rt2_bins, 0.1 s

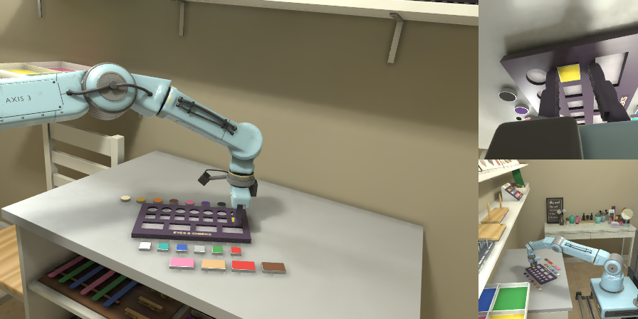R 630 -415 26, 0 0 -100, -86 -51 0, 33. Camera -145 -758 478, 86 39 -34, 45 -89 10

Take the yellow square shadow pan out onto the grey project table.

0 128 128 128 128 128 128 255
